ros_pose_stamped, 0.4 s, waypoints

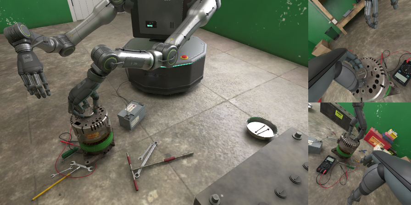R 679 -429 292, 0 1 -100, 71 70 0, 114, tips 18 -13 147, 25 124 148, 5 125 149, -15 125 145, -33 123 122. L 771 -162 263, 0 3 -100, -58 81 2, 34, tips 18 -29 148, 29 -81 149, 8 -80 149, -12 -51 67, -26 -50 60. Camera 1265 258 761, -76 -21 -62, -24 97 -3
right_pose: {position: {x: 0.6791, y: -0.4291, z: 0.2918}, orientation: {x: -0.385, y: -0.923, z: -0.003, w: 0.002}}
right_gripper: {position: 0.1142}
right_thumb: {thumb_x: 0.0178, thumb_y: -0.0127, thumb_z: 0.1470}
right_index: {index_x: 0.0251, index_y: 0.1241, index_z: 0.1484}
right_middle: {middle_x: 0.0047, middle_y: 0.1247, middle_z: 0.1491}
right_ring: {ring_x: -0.0149, ring_y: 0.1251, ring_z: 0.1447}
right_little: {little_x: -0.0334, little_y: 0.1230, little_z: 0.1224}
left_pose: {position: {x: 0.7710, y: -0.1618, z: 0.2629}, orientation: {x: -0.304, y: 0.953, z: 0.012, w: 0.005}}
left_gripper: {position: 0.0336}
left_thumb: {thumb_x: 0.0184, thumb_y: -0.0289, thumb_z: 0.1479}
left_index: {index_x: 0.0288, index_y: -0.0806, index_z: 0.1489}
left_middle: {middle_x: 0.0077, middle_y: -0.0800, middle_z: 0.1489}
left_ring: {ring_x: -0.0124, ring_y: -0.0509, ring_z: 0.0668}
left_little: {little_x: -0.0263, little_y: -0.0503, little_z: 0.0604}

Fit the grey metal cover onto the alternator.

right_pose: {position: {x: 0.6790, y: -0.4291, z: 0.2920}, orientation: {x: -0.385, y: -0.923, z: -0.003, w: 0.002}}
left_pose: {position: {x: 0.7713, y: -0.1615, z: 0.2574}, orientation: {x: -0.304, y: 0.952, z: 0.011, w: 0.005}}
left_gripper: {position: 0.0186}
left_thumb: {thumb_x: 0.0218, thumb_y: -0.0640, thumb_z: 0.1358}
left_index: {index_x: 0.0258, index_y: -0.0619, index_z: 0.1430}
left_middle: {middle_x: 0.0072, middle_y: -0.0629, middle_z: 0.1419}
left_ring: {ring_x: -0.0126, ring_y: -0.0513, ring_z: 0.0667}
left_little: {little_x: -0.0257, little_y: -0.0498, little_z: 0.0607}
